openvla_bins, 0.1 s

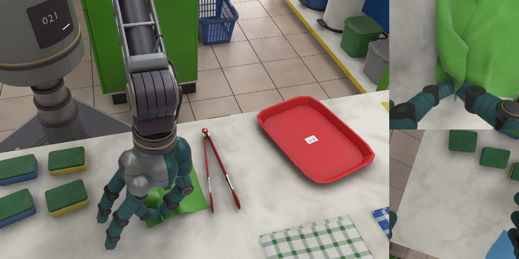R -495 140 586, 0 69 73, 79 -45 42, 202, tips 0 -119 232, 37 116 235, 0 116 235, -37 116 235. L -86 191 874, -4 73 69, 91 -26 33, 0, tips 0 16 232, 37 -126 231, 0 -10 235, -37 -126 231. Camera 797, 0 -69 -72

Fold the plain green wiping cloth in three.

128 128 128 128 128 128 255 128 128 128 128 128 128 128 128 128 128 128 128 129 128 128 128 128 128 4 128 137 131 128 121 123 128 115 132 128 121 123
